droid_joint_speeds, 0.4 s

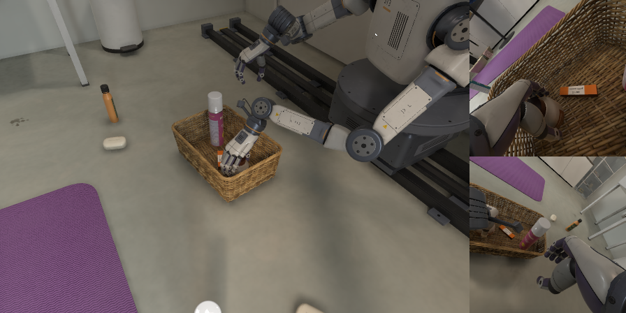R joints 34 42 -38 126 30 -94 50, 501 -188 242, 0 0 -100, 100 1 0, 44, tips 15 17 124, 21 76 125, 4 76 125, -13 77 122, -28 79 109. L joints 33 2 -48 72 -9 -81 70, 604 37 46, 0 0 -100, -91 -42 0, 83, tips 15 2 124, 22 -93 126, 3 -99 126, -13 -95 122, -28 -92 108. Torso joints 11. Base. Camera 772 833 817, -15 -73 -67, -98 21 0

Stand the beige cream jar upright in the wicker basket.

[0.00, 0.00, 0.00, 0.00, 0.00, 0.00, 0.00, 0.54, 0.000, 0.000, 0.000, 0.000, 0.000, 0.000, 0.000, 0.000, 0.000, 0.000, 0.000, 0.000, 0.000, 0.000, 0.000, 0.08, 0.12, 0.08, 0.55, 0.13, -0.49, -0.18, 0.01, 0.000, 0.000, 0.000, 0.000, 0.000, 0.000, 0.001, 0.007, 0.001, -0.001, -0.005, 0.000, 0.000, -0.005, -0.003, -0.001, 0.000, 0.000, 0.000]
